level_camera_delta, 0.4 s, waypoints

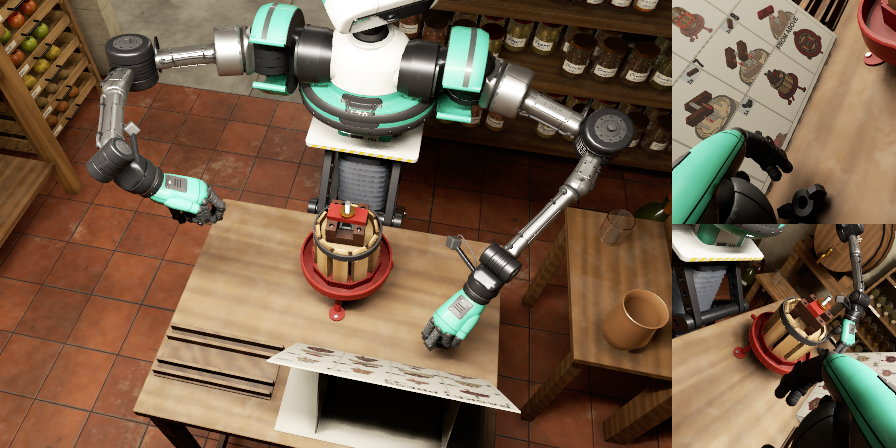R -276 875 658, 0 100 0, 99 0 14, 46, tips 15 16 124, 24 77 126, 7 77 125, -10 40 66, -21 39 60. L 230 1094 510, 0 100 0, 77 0 64, 50, tips 15 -14 125, 24 -79 125, 6 -79 125, -10 -40 66, -21 -39 60. Base. Camera 1146, 0 81 59, 100 0 0

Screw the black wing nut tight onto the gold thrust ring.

R499499500501498500501t500500500i500501500m500499500r500500499l500500500 L500534500499500501459t500482500i500515500m500514500r500499499l500500500 B500500500
